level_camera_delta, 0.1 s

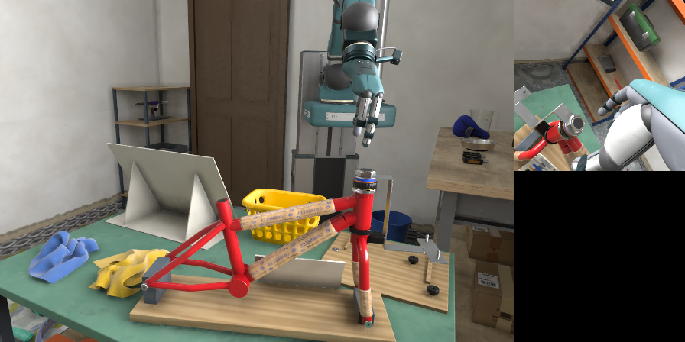R 201 109 696, -6 100 6, -7 5 -100, 47, tips 15 4 124, 15 90 125, 7 43 74. Base. Camera 1234, 0 26 97, 100 -2 0

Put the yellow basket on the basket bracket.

R499523536509486507501t500500500i500500500m500500500 B500500500
